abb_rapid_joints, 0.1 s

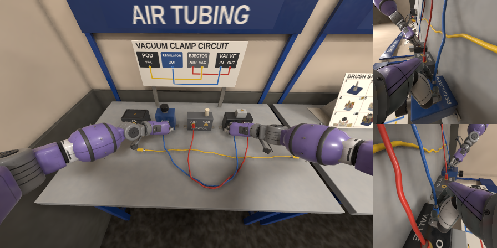R joints 83 54 -101 79 5 12 3, 598 -229 45, 81 0 -59, 0 100 0, 3, tips 19 33 107, 19 57 109, 7 45 62, -10 43 55. L joints 68 45 -78 84 84 -11 -89, 599 132 44, 81 -2 -58, 3 100 2, 3, tips 19 -33 106, 19 -58 108, 6 -45 62, -10 -44 55. Torso joints 496. Base. Head 2 45. Camera 130 2 542, 70 2 -71, 3 -100 0
T_ROB_R: MoveAbsJ [83.2,53.8,-101.0,79.2,4.8,12.2,2.6], vmax, fine, tool0;
T_ROB_R: g_MoveTo 3.0;
T_ROB_R: Set_thumb [18.6,33.4,106.9];
T_ROB_R: Set_index [18.6,57.3,108.9];
T_ROB_R: Set_middle [6.5,45.5,62.2];
T_ROB_R: Set_ring [-10.0,43.0,55.4];
T_ROB_L: MoveAbsJ [68.2,45.2,-77.8,84.2,84.3,-10.7,-89.1], vmax, fine, tool0;
T_ROB_L: g_MoveTo 2.9;
T_ROB_L: Set_thumb [19.2,-33.5,106.4];
T_ROB_L: Set_index [18.6,-57.7,107.5];
T_ROB_L: Set_middle [6.4,-45.0,62.2];
T_ROB_L: Set_ring [-9.9,-43.7,55.1];
Set_torso [496.2];
Set_base [0.0,0.0,0.0];
Set_head [1.8,45.2];

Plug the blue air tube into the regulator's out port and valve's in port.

T_ROB_R: MoveAbsJ [74.8,54.5,-90.4,79.3,5.0,12.3,-5.3], vmax, fine, tool0;
T_ROB_R: g_MoveTo 0.0;
T_ROB_R: Set_thumb [18.6,52.4,94.9];
T_ROB_R: Set_index [22.6,39.3,95.9];
T_ROB_R: Set_middle [6.6,45.4,62.2];
T_ROB_R: Set_ring [-10.0,42.9,55.4];
T_ROB_L: MoveAbsJ [66.8,45.7,-77.7,84.6,85.9,-6.4,-93.7], vmax, fine, tool0;
T_ROB_L: g_MoveTo 0.0;
T_ROB_L: Set_thumb [19.3,-49.6,97.2];
T_ROB_L: Set_index [22.3,-40.6,96.6];
T_ROB_L: Set_middle [6.4,-44.7,62.7];
T_ROB_L: Set_ring [-9.9,-43.8,55.1];
Set_base [-0.1,0.0,0.0];
